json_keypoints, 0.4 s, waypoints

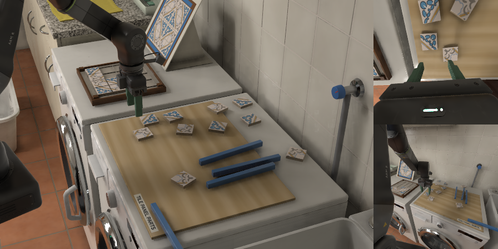R 530 -18 84, 0 0 -100, -20 -98 0, 62. Base. Camera -176 -1273 928, 49 69 -54, 81 -59 -1
{"arm": {"points": [530.2, -18.1, 204.5, 538.6, 22.3, 84.6, 521.9, -58.0, 84.3]}, "base": [0.0, 0.0, 0.000]}

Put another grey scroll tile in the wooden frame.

{"arm": {"points": [525.3, -67.2, 182.2, 532.7, -26.9, 62.2, 517.2, -107.4, 62.2]}}
